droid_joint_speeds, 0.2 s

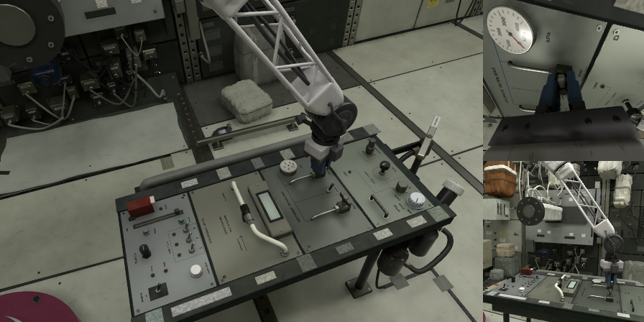R joints -4 57 21 65 0 36 73, 1050 78 42, 0 0 -100, 93 36 0, 15. Camera 660 -466 735, 20 66 -72, 94 -34 -5

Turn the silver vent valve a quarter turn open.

[0.00, 0.00, 0.00, 0.00, 0.00, 0.00, -0.56, 1.00]
